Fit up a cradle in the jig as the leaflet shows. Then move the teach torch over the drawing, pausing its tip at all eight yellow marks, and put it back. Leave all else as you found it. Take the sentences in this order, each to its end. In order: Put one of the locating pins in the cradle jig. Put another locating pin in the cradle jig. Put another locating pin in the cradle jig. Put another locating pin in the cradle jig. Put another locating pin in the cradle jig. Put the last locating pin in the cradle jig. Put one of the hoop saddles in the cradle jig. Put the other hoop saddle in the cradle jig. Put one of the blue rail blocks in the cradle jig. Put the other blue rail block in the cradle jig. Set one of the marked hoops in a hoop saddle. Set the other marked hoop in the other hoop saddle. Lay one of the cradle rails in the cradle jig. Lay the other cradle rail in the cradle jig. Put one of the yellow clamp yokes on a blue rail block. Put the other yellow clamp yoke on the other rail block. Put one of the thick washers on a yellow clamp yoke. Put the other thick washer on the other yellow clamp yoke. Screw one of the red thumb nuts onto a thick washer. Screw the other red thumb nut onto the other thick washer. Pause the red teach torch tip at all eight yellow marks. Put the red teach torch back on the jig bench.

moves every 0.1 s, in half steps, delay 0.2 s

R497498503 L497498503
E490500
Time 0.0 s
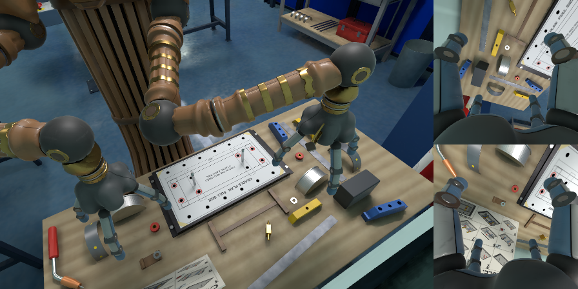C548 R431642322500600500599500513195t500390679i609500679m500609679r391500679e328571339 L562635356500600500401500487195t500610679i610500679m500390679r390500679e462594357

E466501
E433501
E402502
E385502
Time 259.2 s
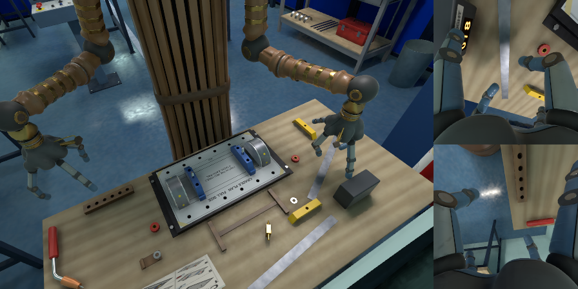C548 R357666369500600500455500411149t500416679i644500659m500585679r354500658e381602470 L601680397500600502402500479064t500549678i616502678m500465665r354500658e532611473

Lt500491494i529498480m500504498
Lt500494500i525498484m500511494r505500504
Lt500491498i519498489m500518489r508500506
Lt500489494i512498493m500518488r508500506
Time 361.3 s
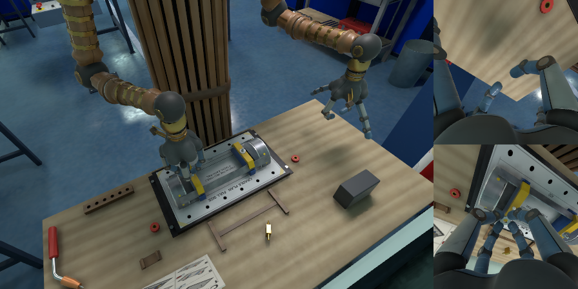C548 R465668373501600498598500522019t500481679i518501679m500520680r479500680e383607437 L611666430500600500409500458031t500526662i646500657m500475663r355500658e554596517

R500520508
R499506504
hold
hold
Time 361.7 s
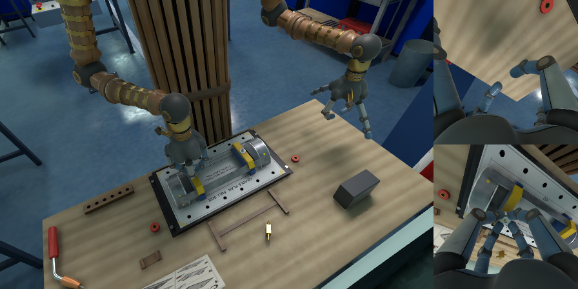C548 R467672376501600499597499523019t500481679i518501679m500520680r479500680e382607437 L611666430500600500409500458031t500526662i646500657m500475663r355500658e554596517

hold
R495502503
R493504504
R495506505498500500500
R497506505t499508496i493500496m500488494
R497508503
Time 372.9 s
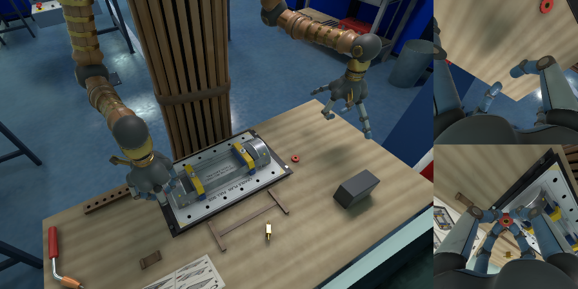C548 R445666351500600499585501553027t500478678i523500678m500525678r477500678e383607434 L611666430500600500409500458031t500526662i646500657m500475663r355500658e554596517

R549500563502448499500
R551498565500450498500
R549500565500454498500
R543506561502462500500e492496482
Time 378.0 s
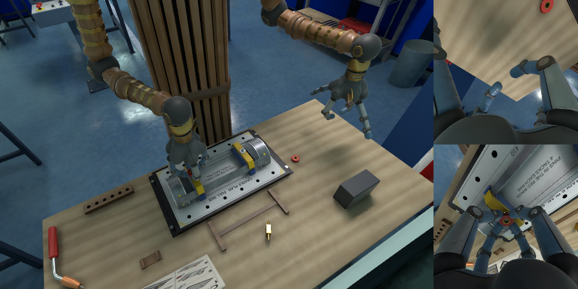C548 R466675376499600498528499404027t500478678i524499678m501525678r477500678e391609449 L611666430500600500409500458031t500526662i646500657m500475663r355500658e554596517

R494500499500600502500
R494500499500600502500
R494500499500598500500
R494500499498598500500
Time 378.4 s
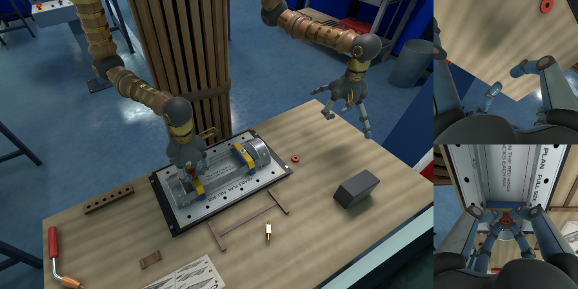C548 R466675376498600500454499411027t500477678i524499678m501524677r477500678e395609451 L611666430500600500409500458031t500526662i646500657m500475663r355500658e554596517

R494500499498600501500i479502489m499482491r521500488e509502506
R494500499500600502500
R494500499500598500500
R494500499500598500500
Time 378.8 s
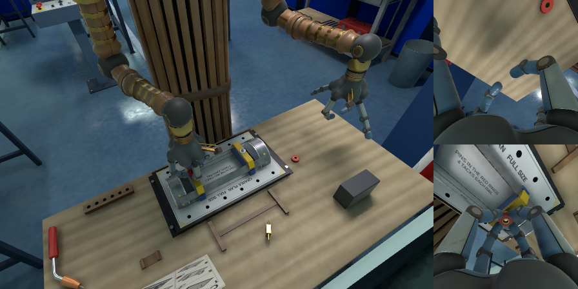C548 R466675376498600501406499467027t500477678i524499678m500524677r477499678e398609453 L611666430500600500409500458031t500526662i646500657m500475663r355500658e554596517

R494500499500600502500
R494500499500594502500
R494500501500560500500
R494500501500522500500
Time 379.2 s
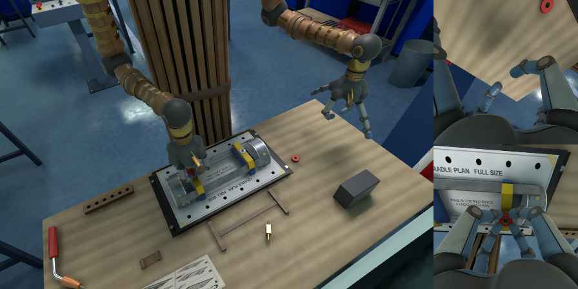C548 R467676376500600502405499533027t500477678i523500678m499524678r476499678e400609455 L611666430500600500409500458031t500526662i646500657m500475663r355500658e554596517

Ri481500489m502482490r523502487
hold
R498500501500500500500
hold
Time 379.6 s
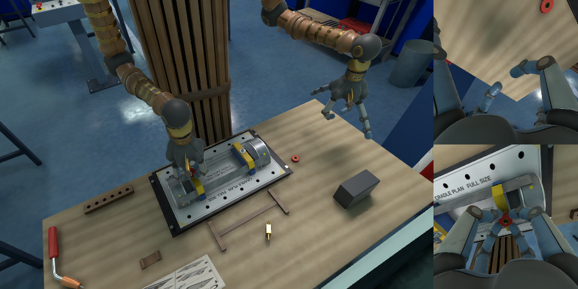C548 R467676376500600503418499557027t500477678i523500678m499524678r476499678e402609456 L611666430500600500409500458031t500526662i646500657m500475663r355500658e554596517

hold
hold
hold
R498498501i481499490
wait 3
R496500501t500507496i490499495m501491495r512501494
R494500501t500501500i499500500m500499500r501500500
Rt500499500i501500500m500501500r499500500
R494500501t500499500i502500500m500501500r499500500
Rt500498499i502500499m500502499r499500499
Rt500498499i503500499m500503499r498501499
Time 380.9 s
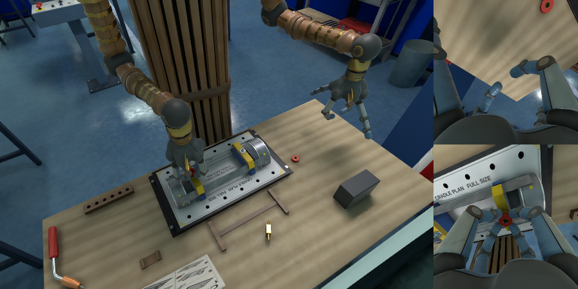C548 R466675376500600502418499557031t500475679i525500678m499525678r474499679e402609456 L611666430500600500409500458031t500526662i646500657m500475663r355500658e554596517

Rt500494499i506500500m501506500r494501499
Rt500493500i506500501m501505501r494502500
Rt500496501
Rm500502501r499500501
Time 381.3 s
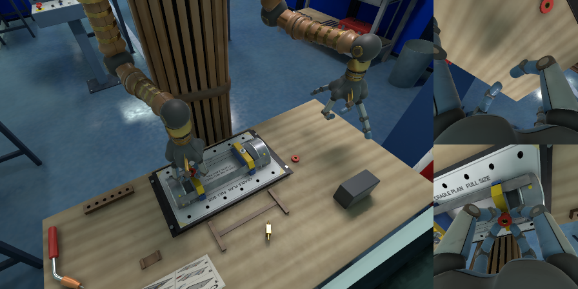C548 R466676376500600503418499557040t500470678i529500678m499530677r470499678e401609456 L611666430500600500409500458031t500526662i646500657m500475663r355500658e554596517

hold
hold
R498500501500478500500
R498500501500436500500
R498500501498410500500
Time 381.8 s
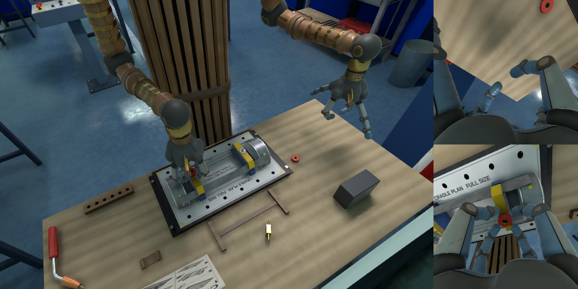C548 R466676376500600503416499555045t500467679i532500678m500532678r468500679e401609456 L611666430500600500409500458031t500526662i646500657m500475663r355500658e554596517

R498498501498402500500
R498498501500402500500
R500500502500402500500
R500500502500402500500
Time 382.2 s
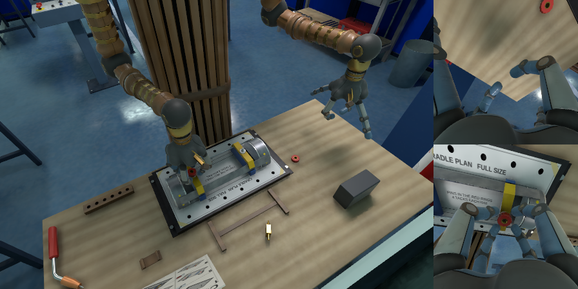C548 R466676376498600501401499490045t500468679i532500678m500532678r468500679e399609454 L611666430500600500409500458031t500526662i646500657m500475663r355500658e554596517

R498500501500402500500e483500486
R498500501500402500500
R498498501500402500500
R496498501500404500500
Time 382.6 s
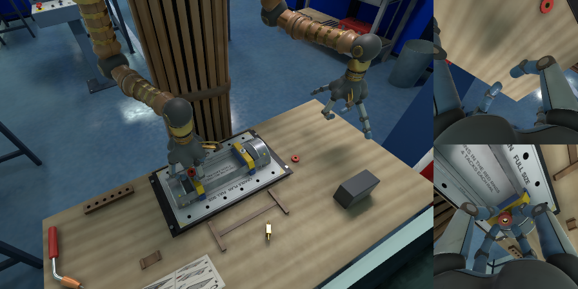C548 R466676376498600500428498430045t500468679i532500678m500532678r468500679e397609452 L611666430500600500409500458031t500526662i646500657m500475663r355500658e554596517

R498500501500404500500
R498500501500402500500
R497500503500402500500e479498483
R497500503500402500500
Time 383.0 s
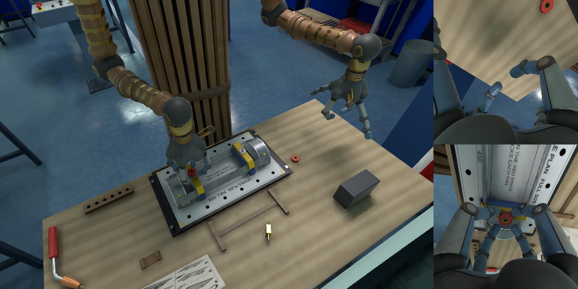C548 R466676376498600498505498400045t500468679i532500678m500532678r468500679e393609450 L611666430500600500409500458031t500526662i646500657m500475663r355500658e554596517

R498500501500402500500
R498498501500404500500
R498498501500404500500
R498500501500402500500e480496479
